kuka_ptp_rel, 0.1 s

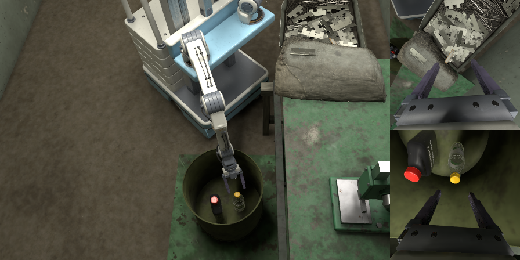R joints 26 90 78 0 -18 0, 772 -422 287, 45 -22 -87, 43 90 0, 70. L joints 26 13 63 0 104 -26, 622 353 984, 0 0 -100, 0 100 0, 80. Torso joints 408. Camera 1280 -760 1995, -47 21 -86, 64 75 -16

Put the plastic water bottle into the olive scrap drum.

R: PTP_REL {A1 -0.01, A2 -3.80, A3 3.77, A4 0.02, A5 0.03, A6 -0.01}
